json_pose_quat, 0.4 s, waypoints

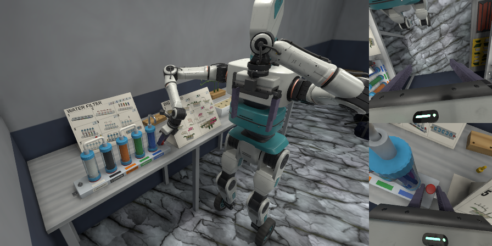R 445 -362 856, 15 -51 -85, -96 -27 -1, 39. L 406 170 1186, 0 0 -100, 0 100 0, 128. Base. Camera 982 476 1516, -57 -66 -48, -75 66 -2
{"right": {"position": [0.445, -0.362, 0.856], "rotation": [0.166, 0.764, -0.582, 0.223], "gripper": 0.039}, "left": {"position": [0.406, 0.170, 1.186], "rotation": [0.000, 0.000, -1.000, 0.000], "gripper": 0.128}, "base": [0.000, 0.000, 0.000]}

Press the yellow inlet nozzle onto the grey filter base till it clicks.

{"right": {"position": [0.436, -0.306, 0.993], "rotation": [0.139, 0.778, -0.584, 0.188]}}
